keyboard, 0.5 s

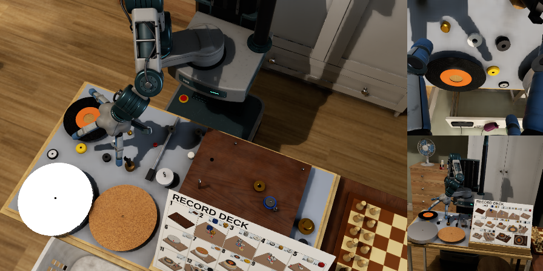R -299 1173 617, -47 87 15, -80 -35 -49, 160, tips 0 -93 157, 121 0 141, 0 93 158, -120 0 142. Base. Camera 2053, 1 89 45, 100 -1 0

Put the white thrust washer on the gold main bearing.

> d2 r30 s1 k3 e4 l4 x25 thumb 0 19 1 middle 0 -18 0
